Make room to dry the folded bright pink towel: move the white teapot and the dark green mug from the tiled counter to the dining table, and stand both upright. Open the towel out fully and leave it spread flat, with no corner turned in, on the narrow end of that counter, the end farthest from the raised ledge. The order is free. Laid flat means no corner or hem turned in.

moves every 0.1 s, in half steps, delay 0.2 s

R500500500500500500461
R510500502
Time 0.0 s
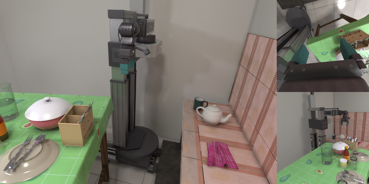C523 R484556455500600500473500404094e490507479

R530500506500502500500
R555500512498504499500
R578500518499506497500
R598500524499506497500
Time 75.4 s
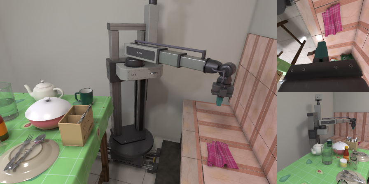C523 R606599447500600500594500467000e589550464

R500542500e500540500
R500550500e500544500
R500556500e500546500
R500560500e500546500
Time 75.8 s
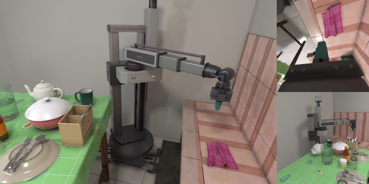C523 R606606447500600500594500467000e589556464

R500560500e500546500
R500558500e500546500
R500560500e500546500
R500560500e500546500
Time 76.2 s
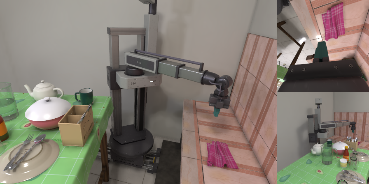C523 R606616447500600500594500467000e589566464

R500560500e500546500
R500560500e500546500
R500560500e500546500
R500560500e500546500
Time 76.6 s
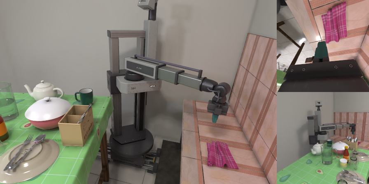C523 R606626447500600500594500467000e589576464

R500560500e500546500
R500560500e500546500
R500560500e500546500
R500560500e500546500
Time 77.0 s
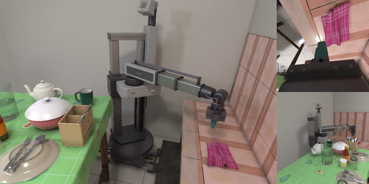C523 R606636447500600500594500467000e589586464

R500560500e500546500
R500558500e500546500
R500558500e500546500
R500560500e500546500
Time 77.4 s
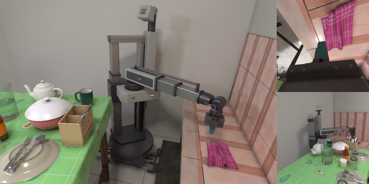C523 R606646447500600500594500467000e589596464

R500558500e500546500
R500560500e500546500
R500560500e500546500
R500560500e500546500
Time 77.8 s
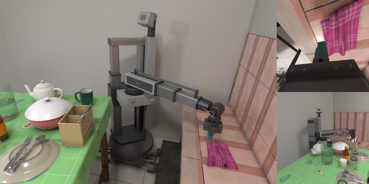C523 R606656447500600500594500467000e589606464

R500558500e500546500
R500554500e500546500
R500546500e500546500
R500534500e500534500
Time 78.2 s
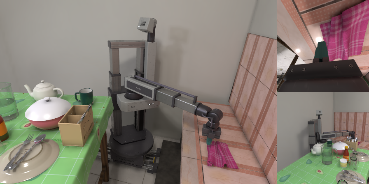C523 R606666447500600500594500467000e589616464

R500520500e500520500
R500508500e500508500
hold
hold
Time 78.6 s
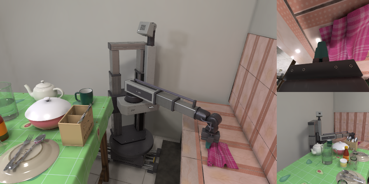C523 R606673447500600500594500467000e589624464

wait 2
R500502500
R500504500
R500508500
R500508500
R500508500
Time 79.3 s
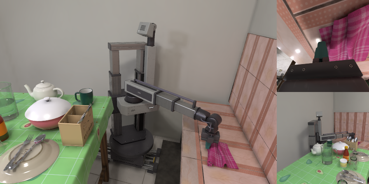C523 R606673447500600500594500467000e589624464

R500508500
R500508500
R500508500
R500500500e500498500
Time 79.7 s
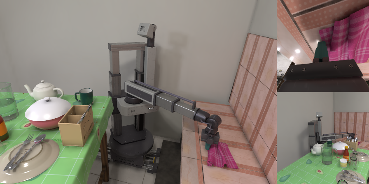C523 R606675447500600500594500467000e589626464

hold
hold
hold
hold
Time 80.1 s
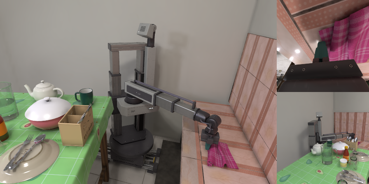C523 R606675447500600500594500467000e589626464

R488500504
R471500507
R454500510
R446500511
R440500512
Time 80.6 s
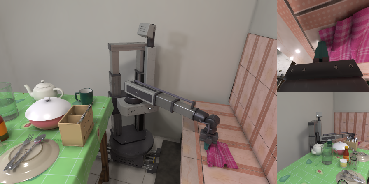C523 R604675447500600500594500467000e586626465

R439500514
R439500514
R439500514
R439500514
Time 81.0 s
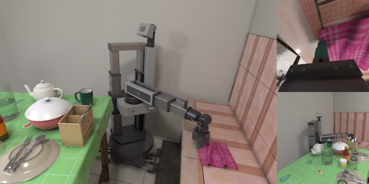C523 R592675450500600500594500467000e575626468

R439500514
R449500511
R463500508
R479500505
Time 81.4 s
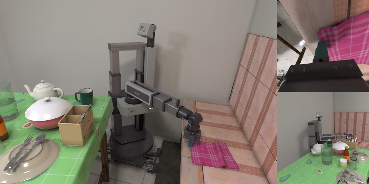C523 R580675453500600500594500467000e564626472

R492500502
hold
hold
hold
